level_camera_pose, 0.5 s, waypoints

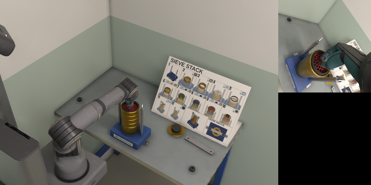R -30 1007 1081, 0 100 0, 16 0 99, 5, tips 13 29 104, 17 46 106, 4 47 105. Base. Camera 1207, 1 65 76, 100 -1 0
R493752520500600500516500599005t500500500i500500500m500500500 B500500500

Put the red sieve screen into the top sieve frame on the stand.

R493754521500600500516500599000t501513496i499490496m500496498
